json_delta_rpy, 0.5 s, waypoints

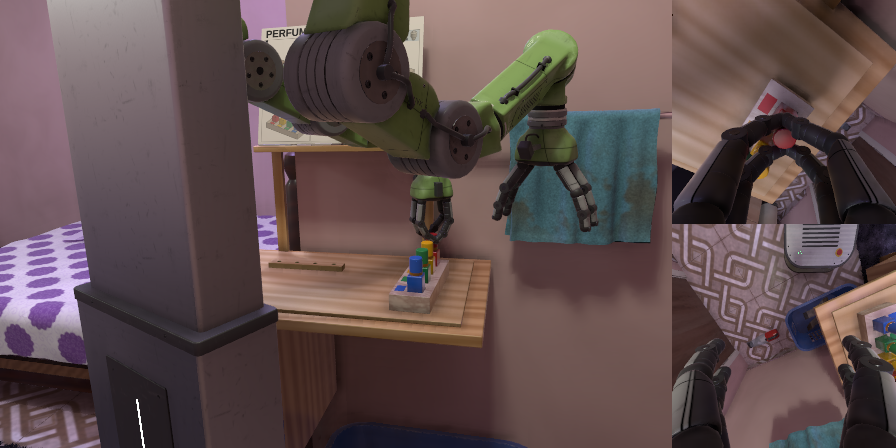R 460 -236 238, 2 0 -100, -1 100 0, 126, tips 18 -74 147, 18 74 147, -18 74 147, -18 -74 147. L 630 92 113, 0 0 -100, 82 -57 0, 0, tips 19 2 145, 18 -4 146, -18 -1 144, -18 4 146. Base. Camera -461 -593 472, 72 65 -24, 66 -75 -4

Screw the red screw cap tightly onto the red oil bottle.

{"right": {"position": {"x": -0.2, "y": 0.3, "z": 0.2}, "rotation": {"roll": 0.0, "pitch": -0.3, "yaw": -0.3}, "thumb": {"thumb_x": 0.0, "thumb_y": 0.2, "thumb_z": 0.1}, "index": {"index_x": 0.0, "index_y": -0.1, "index_z": 0.1}, "middle": {"middle_x": 0.0, "middle_y": -0.1, "middle_z": 0.1}, "ring": {"ring_x": 0.0, "ring_y": 0.2, "ring_z": 0.1}}, "left": {"position": {"x": -0.1, "y": -0.1, "z": 0.1}, "rotation": {"roll": 0.0, "pitch": 0.1, "yaw": -59.9}, "thumb": {"thumb_x": -0.8, "thumb_y": -18.8, "thumb_z": -10.9}, "index": {"index_x": 0.0, "index_y": 30.6, "index_z": -20.6}, "middle": {"middle_x": 0.0, "middle_y": 27.2, "middle_z": -18.0}, "ring": {"ring_x": 0.0, "ring_y": -30.3, "ring_z": -20.5}}, "base": {"forward": 0.0, "left": 0.3, "turn_left": 0.0}}
